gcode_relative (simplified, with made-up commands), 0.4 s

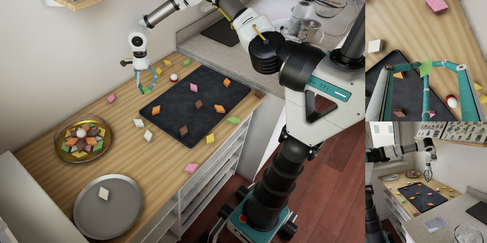R 130 -744 65, 0 -1 -100, -88 -48 0, 36, tips 0 -24 199, 22 13 199, -21 13 199. Base. Camera 699 83 915, -48 -47 -74, -70 71 0

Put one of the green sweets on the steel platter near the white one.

G91 G1 X56.0 Y36.4 Z6.1 A-0.9 B0.0 C15.4 S21.4
M100 (middle) -0.2 -1.3 -0.2
